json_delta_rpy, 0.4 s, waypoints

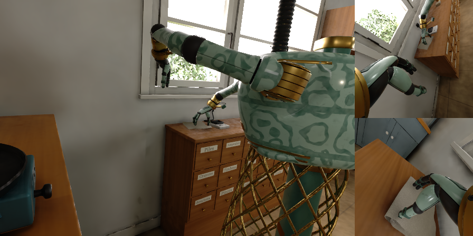R 297 -517 791, 2 1 -100, 91 42 2, 71, tips 12 -3 104, 18 81 105, 4 81 105. L 432 -104 1035, 0 1 -100, -9 100 1, 46, tips 13 -9 105, 17 -69 105, 3 -69 105. Camera 217 682 1088, 19 -96 -22, -98 -21 7

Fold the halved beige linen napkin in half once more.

{"right": {"position": {"x": -1.5, "y": 4.0, "z": -5.4}, "rotation": {"roll": -0.2, "pitch": -0.1, "yaw": -2.3}, "thumb": {"thumb_x": 0.0, "thumb_y": 0.1, "thumb_z": 0.0}, "index": {"index_x": 0.0, "index_y": 0.2, "index_z": 0.0}, "middle": {"middle_x": 0.0, "middle_y": 0.2, "middle_z": 0.0}}, "left": {"position": {"x": 0.0, "y": 0.4, "z": 0.0}, "grip": 0.57, "thumb": {"thumb_x": 0.1, "thumb_y": -0.1, "thumb_z": 0.0}, "index": {"index_x": 0.0, "index_y": 0.2, "index_z": 0.0}, "middle": {"middle_x": 0.0, "middle_y": -0.9, "middle_z": 0.5}}}
